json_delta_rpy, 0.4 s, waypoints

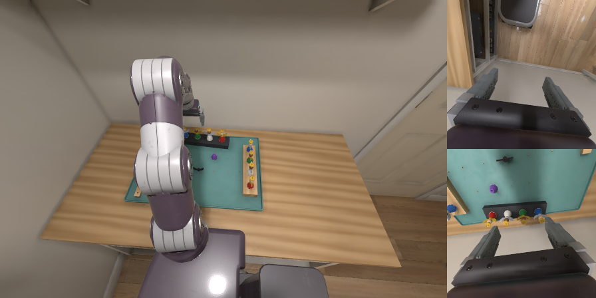R 132 -659 1030, 1 -21 -98, 100 4 0, 94. L 404 88 1075, 0 0 -100, 0 100 0, 94. Base. Head -86 52. Camera -54 -77 1596, 4 -61 -79, -100 -7 0

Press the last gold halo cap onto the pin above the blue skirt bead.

{"right": {"position": {"x": -11.7, "y": 12.9, "z": 8.4}, "rotation": {"roll": 0.3, "pitch": 0.2, "yaw": 0.0}}, "left": {"position": {"x": 0.7, "y": -0.3, "z": -0.3}, "rotation": {"roll": -0.1, "pitch": 0.0, "yaw": 0.0}}, "base": {"forward": 0.0, "left": 0.1, "turn_left": 0.0}, "head": {"pan": 0.1, "tilt": 0.0}}
